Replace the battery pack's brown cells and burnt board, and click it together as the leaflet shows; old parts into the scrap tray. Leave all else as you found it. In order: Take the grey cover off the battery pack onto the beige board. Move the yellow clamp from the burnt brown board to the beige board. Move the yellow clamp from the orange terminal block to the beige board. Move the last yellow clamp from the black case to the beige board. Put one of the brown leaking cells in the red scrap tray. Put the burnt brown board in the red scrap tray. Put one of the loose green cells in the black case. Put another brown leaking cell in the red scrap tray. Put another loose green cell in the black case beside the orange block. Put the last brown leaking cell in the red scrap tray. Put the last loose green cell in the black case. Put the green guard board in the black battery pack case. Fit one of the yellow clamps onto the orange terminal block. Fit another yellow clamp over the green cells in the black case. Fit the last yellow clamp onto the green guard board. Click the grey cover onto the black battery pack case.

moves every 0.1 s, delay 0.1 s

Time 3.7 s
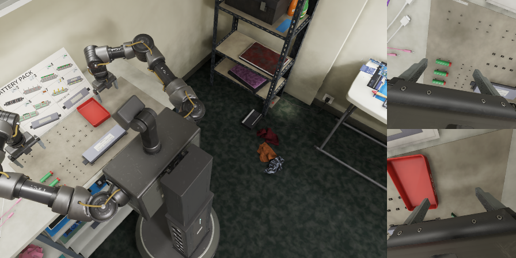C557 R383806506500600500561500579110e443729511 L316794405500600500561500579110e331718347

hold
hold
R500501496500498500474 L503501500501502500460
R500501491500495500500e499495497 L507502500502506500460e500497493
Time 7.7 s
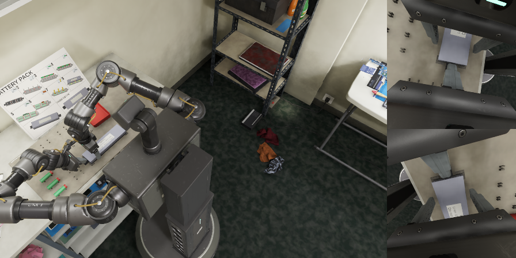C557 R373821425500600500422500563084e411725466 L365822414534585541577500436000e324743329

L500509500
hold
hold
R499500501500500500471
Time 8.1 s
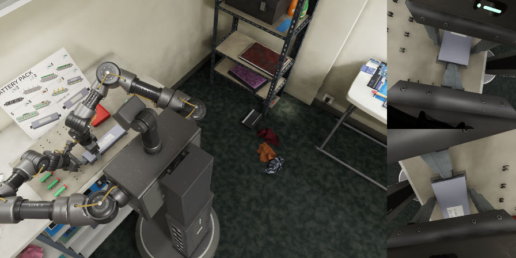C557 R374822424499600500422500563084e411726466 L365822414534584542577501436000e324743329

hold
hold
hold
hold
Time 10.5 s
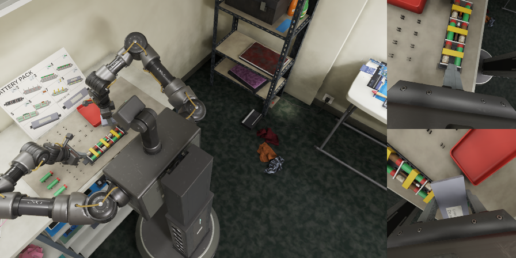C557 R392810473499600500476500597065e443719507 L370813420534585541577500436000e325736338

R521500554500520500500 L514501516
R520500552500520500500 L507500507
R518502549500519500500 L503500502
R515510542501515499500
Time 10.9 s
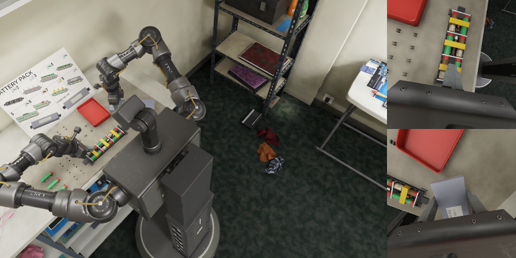C557 R400810494499600500503501600065e456721517 L375813426534585541577500436000e325736344

R512519532501510500500e515510511
R507522519501505500500e506512507
R504519510e502512505
R501511503e500509503
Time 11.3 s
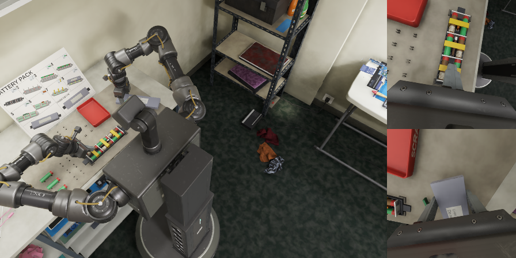C557 R405817505499600500516500599065e460726521 L375813426534585541577500436000e325736344

R500504501e500503501
Re500499500
hold
hold
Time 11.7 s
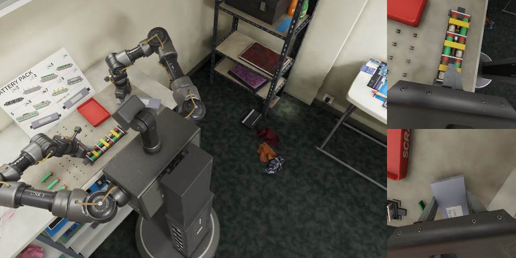C557 R405819506499600501516500599065e460727521 L375813426534585541577500436000e325736344

R501507500
R501513500499500499500
R501516500
R500513500
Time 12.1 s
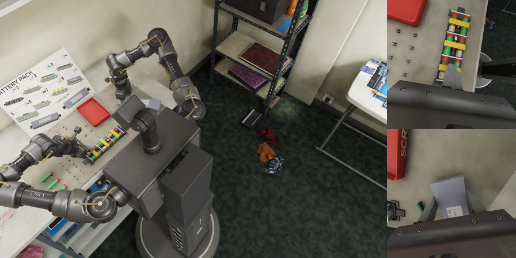C557 R405822506500600500516500599065e460729521 L375813426534585541577500436000e325736344

hold
R501503499
hold
hold
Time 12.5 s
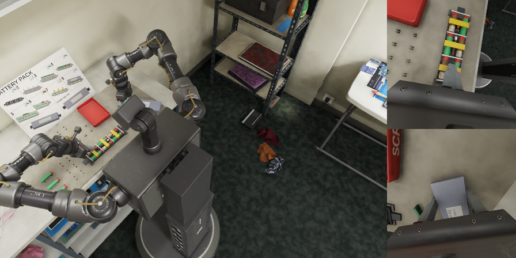C557 R405824506500600500516500599065e459731521 L375813426534585541577500436000e325736344

R500501500499500500514
R500501500500500500511
hold
hold
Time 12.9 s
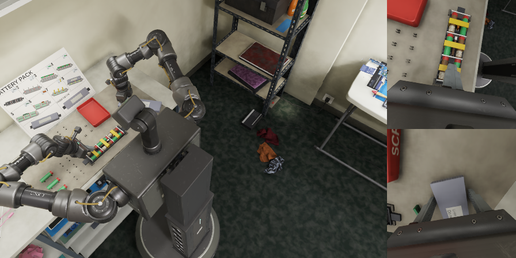C557 R405825506500600500516500599076e459731521 L375813426534585541577500436000e325736344

hold
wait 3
R500493500
R500484499
R500472498
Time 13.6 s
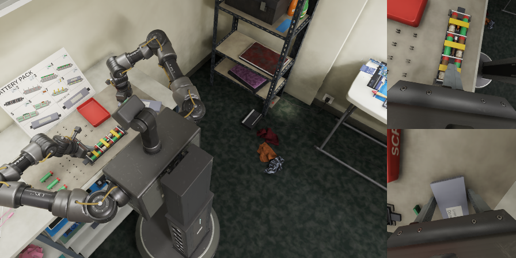C557 R405823506500600500516500599076e460729521 L375813426534585541577500436000e325736344

R499466495500498500503
R496469487500494500500e499478492
R493478476500489500495e491482489
R490490466500484500500e483488487
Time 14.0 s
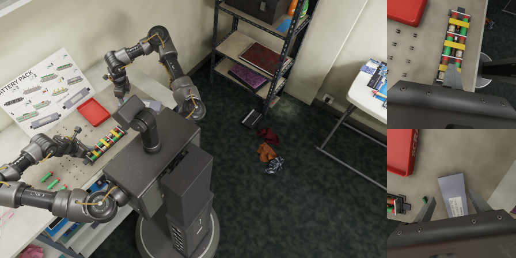C557 R404811503499600500511500599079e459722518 L375813426534585541577500436000e325736344

R488496459500481500500e477493485
R488500457500480499500e474495483
R488500456499480499500e473496482
R488500456499480500500e473496480
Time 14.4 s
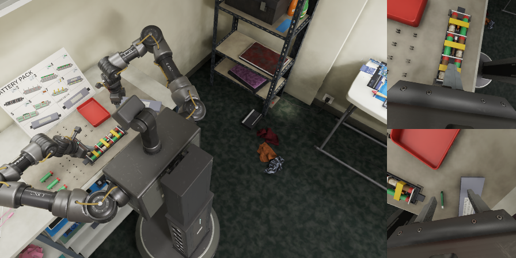C557 R399810487500600500485500599074e449719512 L375813426534585541577500436000e325736344

R488500456500480500500
R488500456500480500500
R487500456500479500500
R487500456499480500500
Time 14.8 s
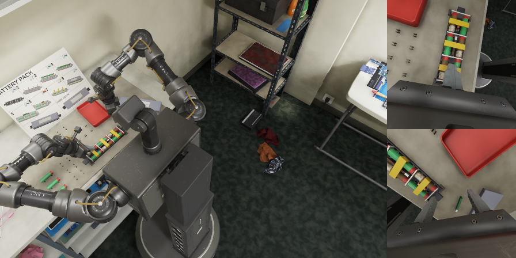C557 R394810470500600500459500591074e438718503 L375813426534585541577500436000e325736344

R487500456499480500500
R488500457500480500500e475495469
R488500457500480500500
R489503459500482500500
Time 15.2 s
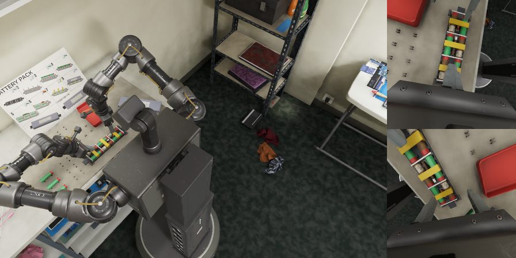C557 R389810453500600500436500576074e428716491 L375813426534585541577500436000e325736344

R490507464500485500500
R493511474500491500500
R495511484499496500500
R498508493
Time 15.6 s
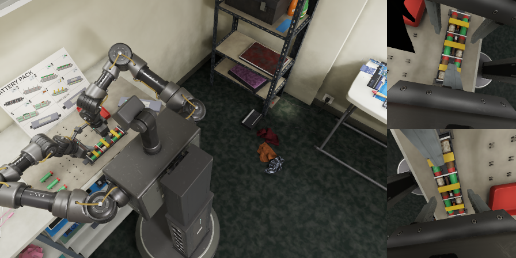C557 R385813440501600500423500564074e421719483 L375813426534585541577500436000e325736344

R499503498500499501500
hold
hold
hold
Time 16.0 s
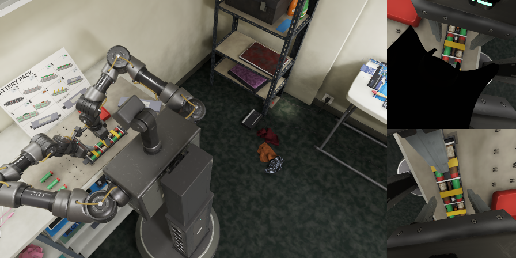C557 R385814439500600500422500563074e421720483 L375813426534585541577500436000e325736344

R501504501 L500505501
R501509501 L501509501
R501515500 L501513501
R500517500 L500513501
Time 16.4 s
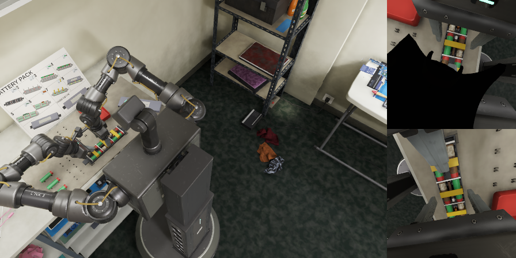C557 R385816439500600500422500563074e420722483 L375815426534585541577500436000e325739345

R500515500 L500512500
R500512500 L500510500
hold
hold
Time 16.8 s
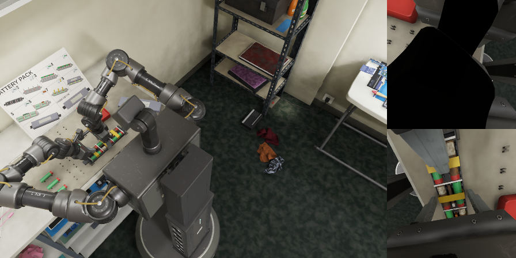C557 R385822439500600500422500563074e418726483 L375818426534584542577501436000e325741345

R499501501
R499501501500500499476
hold
hold
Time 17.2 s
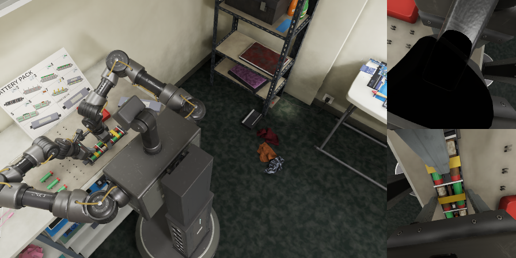C557 R385822439500600500422500563071e418726483 L375818426534584542577501436000e324741344

hold
R500500500
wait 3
R500496500
R500492500e502492499
